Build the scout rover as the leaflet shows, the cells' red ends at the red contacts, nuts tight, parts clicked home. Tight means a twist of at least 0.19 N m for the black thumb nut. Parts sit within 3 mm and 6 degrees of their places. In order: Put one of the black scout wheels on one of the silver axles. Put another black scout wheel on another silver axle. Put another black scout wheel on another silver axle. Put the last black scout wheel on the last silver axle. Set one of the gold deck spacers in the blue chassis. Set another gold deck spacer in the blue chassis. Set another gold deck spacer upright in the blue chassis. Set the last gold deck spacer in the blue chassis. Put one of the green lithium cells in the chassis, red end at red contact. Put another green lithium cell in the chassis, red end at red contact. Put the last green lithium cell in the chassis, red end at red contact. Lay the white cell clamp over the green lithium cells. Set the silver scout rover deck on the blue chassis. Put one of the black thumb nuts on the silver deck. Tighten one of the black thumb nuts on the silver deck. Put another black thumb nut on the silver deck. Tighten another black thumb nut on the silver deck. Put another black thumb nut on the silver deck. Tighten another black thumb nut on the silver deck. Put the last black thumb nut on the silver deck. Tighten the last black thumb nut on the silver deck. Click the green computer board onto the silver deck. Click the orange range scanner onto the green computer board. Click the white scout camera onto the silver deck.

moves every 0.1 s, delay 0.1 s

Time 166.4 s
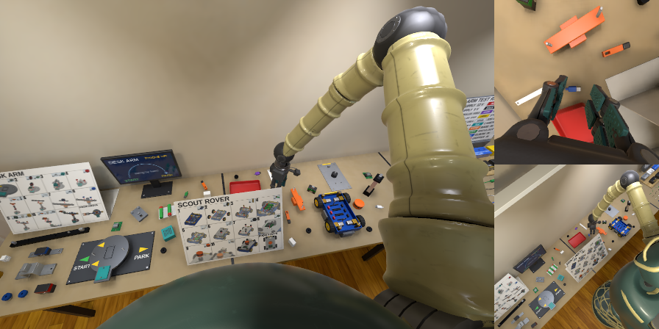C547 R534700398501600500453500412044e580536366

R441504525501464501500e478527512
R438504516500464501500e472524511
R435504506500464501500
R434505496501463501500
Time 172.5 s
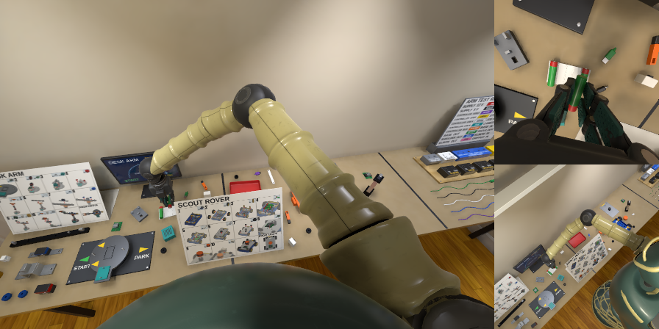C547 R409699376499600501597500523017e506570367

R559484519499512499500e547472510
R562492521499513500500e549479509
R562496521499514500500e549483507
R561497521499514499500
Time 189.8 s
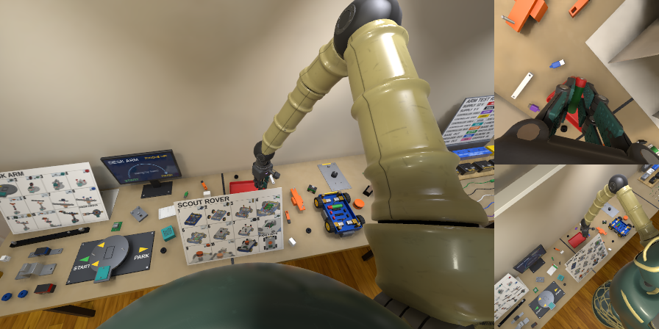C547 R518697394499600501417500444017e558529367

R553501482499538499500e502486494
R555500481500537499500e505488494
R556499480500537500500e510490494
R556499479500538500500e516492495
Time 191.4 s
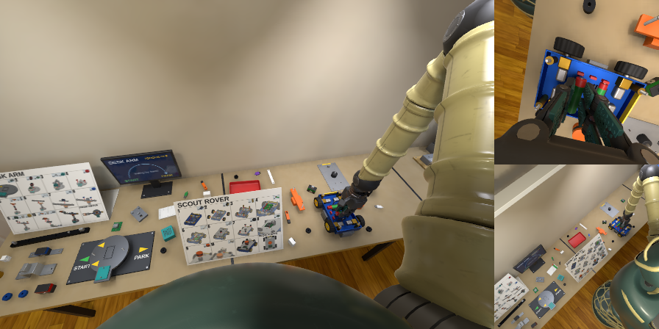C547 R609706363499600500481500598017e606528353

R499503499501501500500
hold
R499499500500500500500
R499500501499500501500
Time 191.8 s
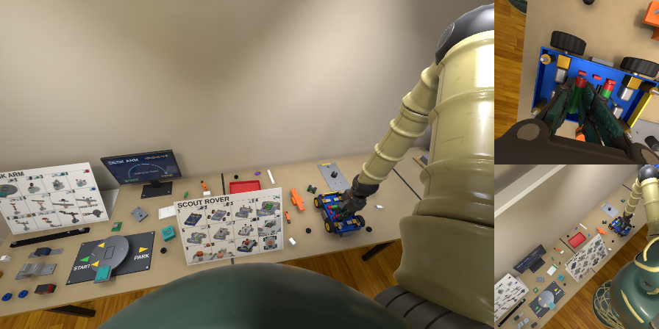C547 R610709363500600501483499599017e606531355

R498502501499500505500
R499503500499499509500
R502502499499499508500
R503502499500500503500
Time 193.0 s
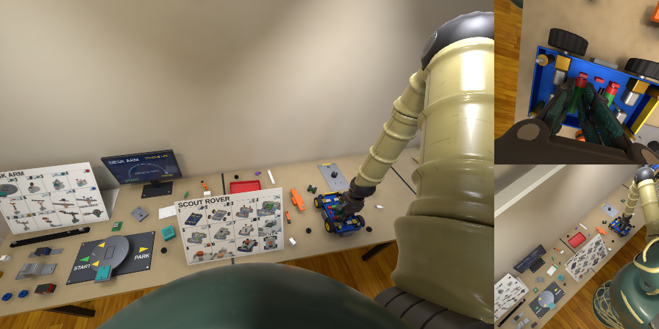C547 R610713363501600500482500598017e603536358

hold
R498499500500500500500
hold
hold
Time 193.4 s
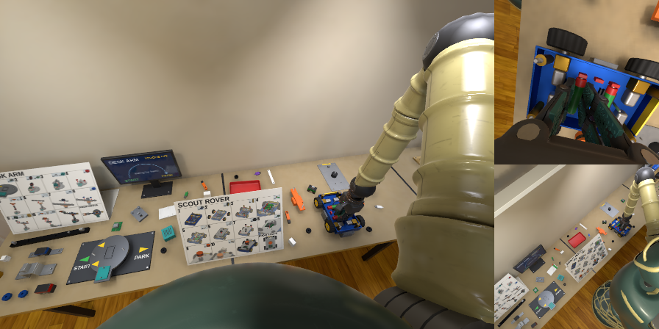C547 R610713363501600500483500598017e605535358

hold
hold
R500499499500500500515
R500499499500500500504
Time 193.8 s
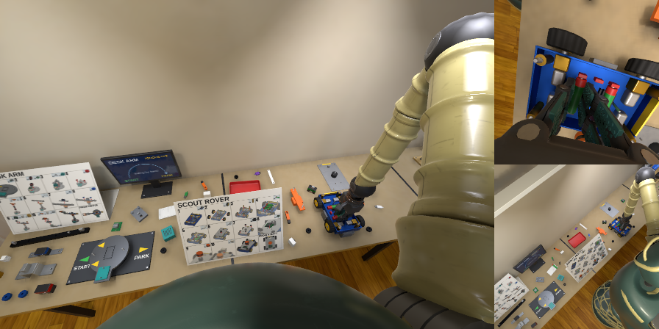C547 R609713363500600500483500598017e605535358

hold
hold
hold
hold
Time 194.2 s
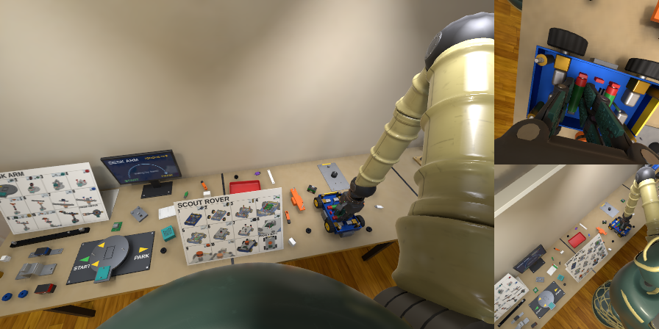C547 R610713363500600500483500598021e605535357

hold
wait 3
R499499499500500499500
R498499499
hold
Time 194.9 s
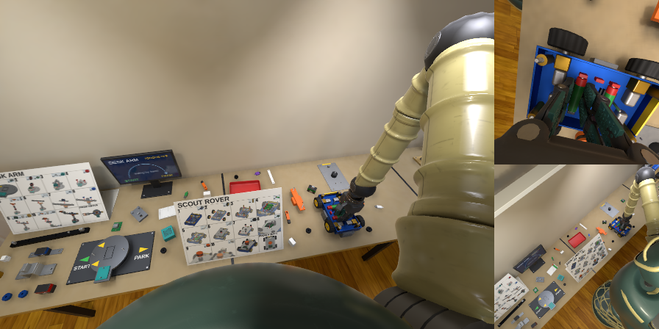C547 R609713363501600500482500598021e604535358

hold
R499488499
R497476500500499500500
R489465501500493500500
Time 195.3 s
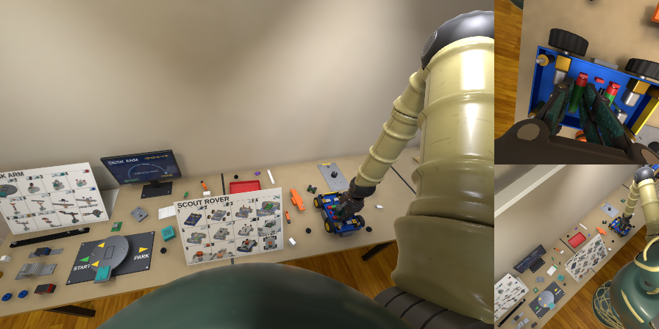C547 R609711362501600500482500598021e603533357

R479462502500485500523
R465471510500478499500
R453485519500473499500
R445496524499468500500
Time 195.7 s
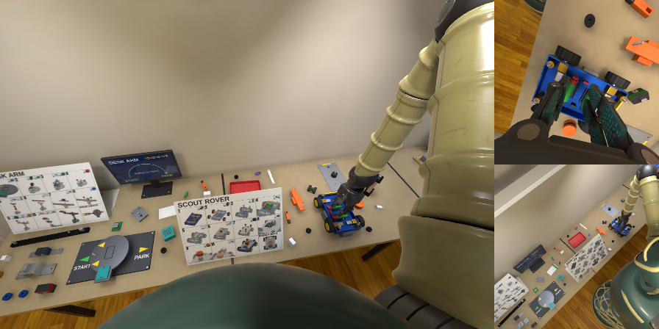C547 R601697365501600501463500593044e594520355

R443500525499465500500
R442500525500464500500e466502510
R441499525500463501500e475503507
R441500525500461501500e481504506
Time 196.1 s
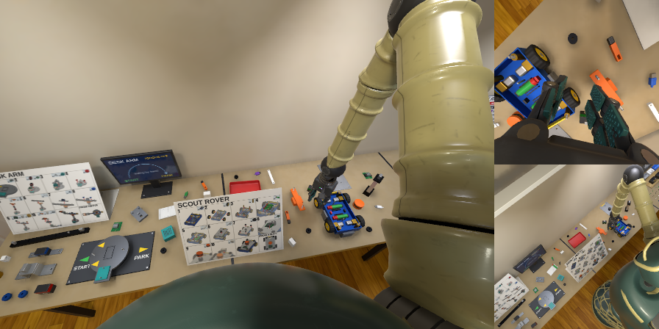C547 R577696375502600501423501563044e576519360

R444500523500462501500e490506505
R449500523500462501500e501509504
R451500522500462501500e508514505
R453500521500463501500e512515505
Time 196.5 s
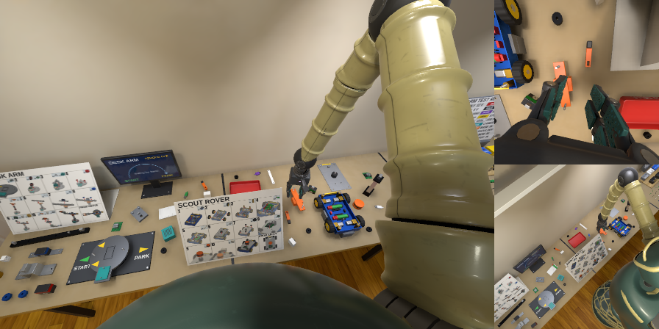C547 R552696386501600501400501509044e571522362

R453499521501463501500e509517506
R452499518501463501500e505519507
R452498515500463500500e500519508
R451498512500463500500e494519508
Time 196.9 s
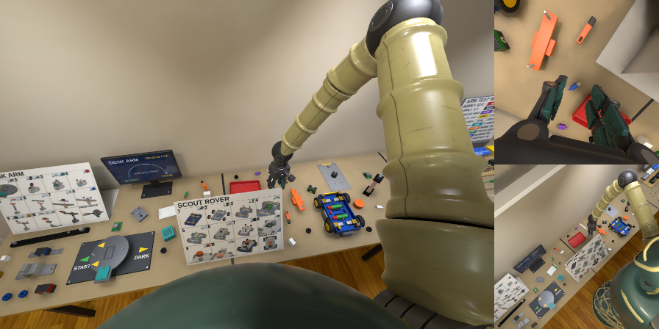C547 R531696395500600501412500453044e574530365

R450499509500462501500e489518508
R451500504500462501500
R452500501500463501500
R451501497501463500500
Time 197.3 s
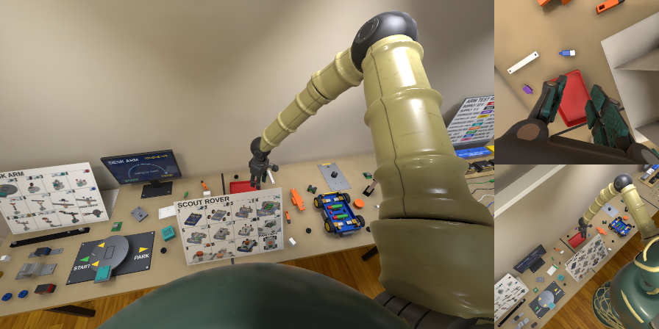C547 R510696399500600500451500413044e569538369

R450500494501463500500
R449500492500462500500
R450500489500462500500e474514505
R450500488500462501500e471512504
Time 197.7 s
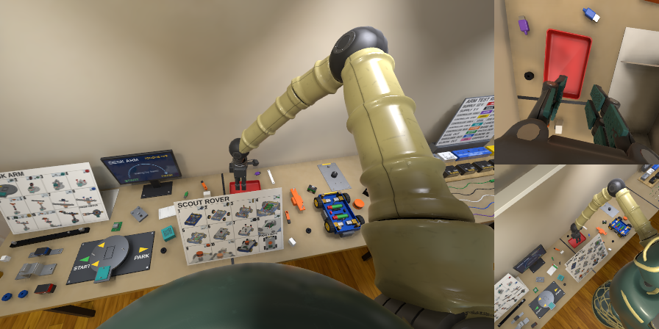C547 R488696396500600500507500400044e560545372

R449500487500463501500
R449500486500463500500
R448501486500462500500
R445500486500462500500
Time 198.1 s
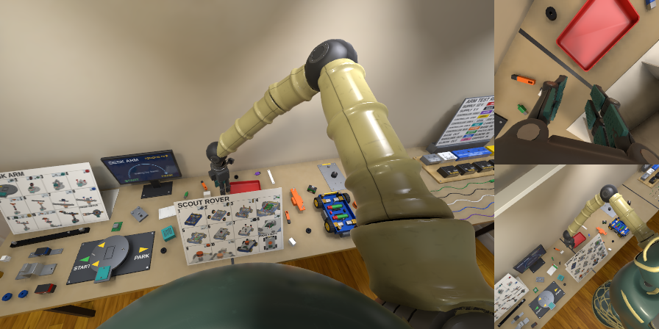C547 R466696391500600500560500420044e546551373

R442500485500463500500e462517499
R440500484500463501500e459517497
R439501484501463501500
R438504485501465501500
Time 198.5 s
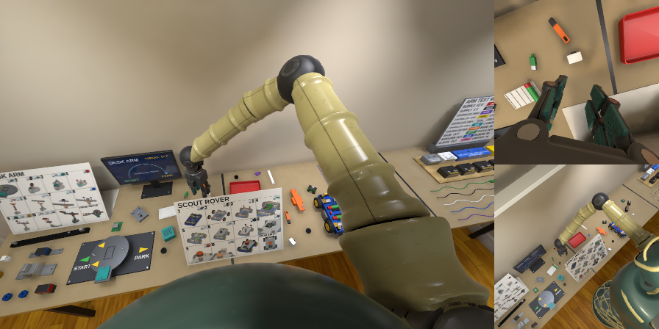C547 R441696384500600499594500466044e530559373

R440509486500468500500
R451520490500472500500
R463530495501477501500
R478530499501484501500
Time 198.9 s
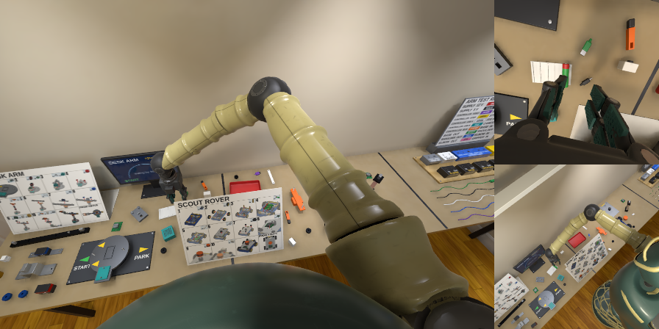C547 R416701379501600499599499514044e512572370

R491524501501491501500
R499513501
hold
R500500500
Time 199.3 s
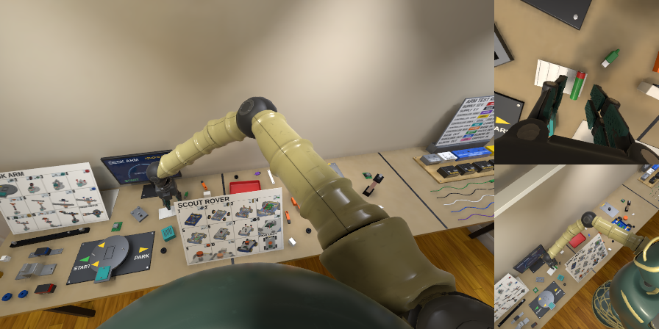C547 R409711378500600500595500530044e506582368

R500500500500500500500
Re497496499
hold
hold
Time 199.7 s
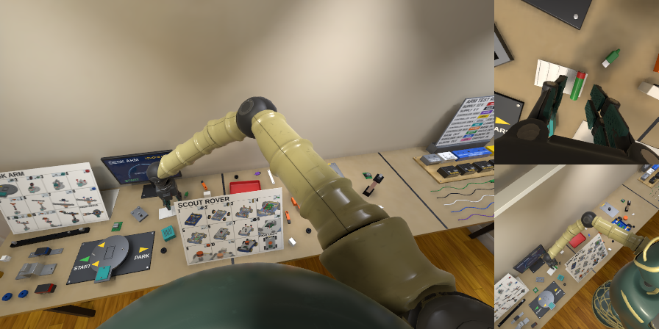C547 R409711378500600500595500530044e505581367

hold
hold
R501500501
R501500501
R501500501
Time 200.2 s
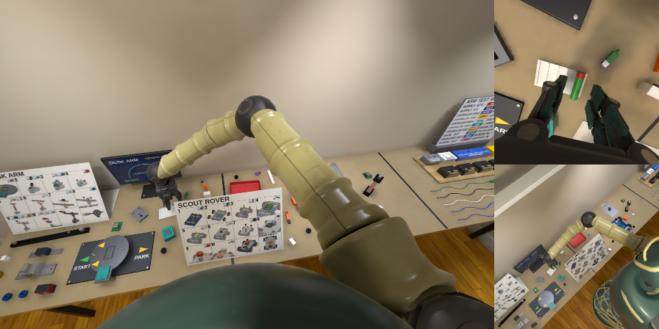C547 R409711378500600500595500530044e505581367

hold
hold
hold
R500508500500500500483
R499516500
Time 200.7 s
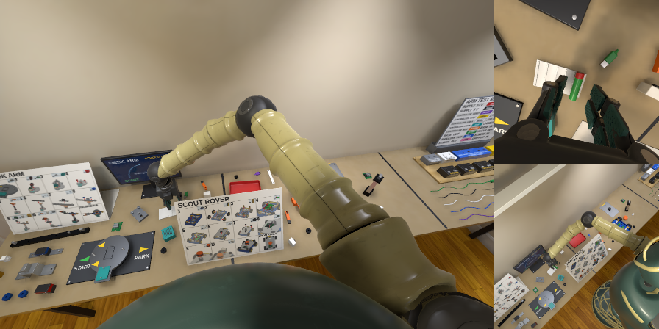C547 R410711379500600500595500530044e505581368

R499520500
R499519501
R500514500
R501508499
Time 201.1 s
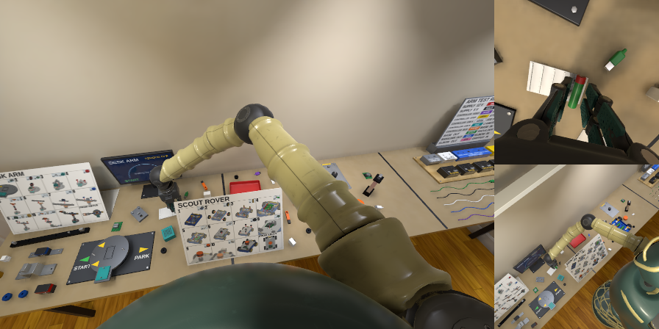C547 R409719379500600500595500530027e504588366

R500503500
hold
hold
R500500500500500500473
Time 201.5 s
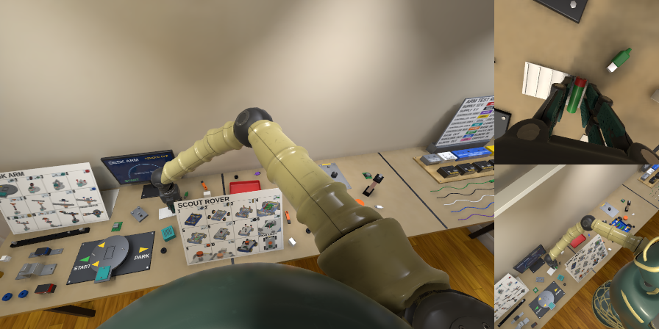C547 R410721379500600500595500530027e503589366

hold
hold
hold
R500500499
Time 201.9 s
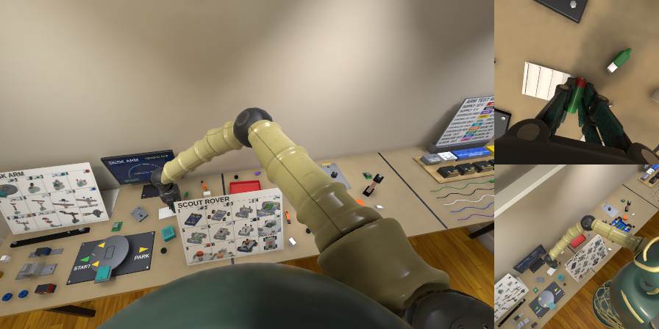C547 R410721379500600500595500530017e503590366

hold
R500499500
R500496500
R499491500
